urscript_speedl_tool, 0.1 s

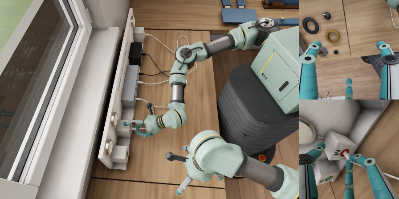R -102 923 382, -77 63 6, 63 77 -5, 44, tips 0 -73 147, 8 4 146, -7 4 146. L 121 699 135, 0 100 0, -29 0 96, 142, tips 0 82 147, 71 -41 147, -71 -41 147. Base. Camera 1690, -4 86 51, 100 4 0

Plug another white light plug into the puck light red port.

speedl(in_tool([0.000, 0.000, 0.000, 0.00, 0.00, 0.00]), a=5) # right
rq_move(157) # right
set_thumb([0.000, 0.000, 0.000]) # right
set_index([0.000, 0.000, 0.000]) # right
set_middle([0.000, 0.000, 0.000]) # right
speedl(in_tool([0.003, 0.001, 0.002, 0.00, 0.00, 0.00]), a=5) # left
rq_move(0) # left
set_thumb([0.000, 0.000, 0.000]) # left
set_index([0.000, 0.000, 0.000]) # left
set_middle([0.000, 0.000, 0.000]) # left
set_base([0.000, 0.000, 0.00])
